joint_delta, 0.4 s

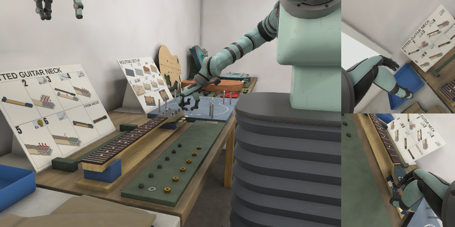R joints 26 79 -59 115 53 -33 42, 384 -310 64, 0 0 -100, 89 46 0, 5, tips 15 25 91, 15 49 92, 5 37 55. L joints 77 75 -54 110 101 -95 82, 501 254 389, 0 0 -100, -100 0 0, 70, tips 12 2 105, 18 -80 105, 3 -81 105. Torso joints 385. Base. Camera 77 774 329, 32 -92 -24, -94 -33 0

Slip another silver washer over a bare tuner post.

R547506464446579540414495t501506498i501495498m500500500 Lt500500500i500500500m500500500 B500500500
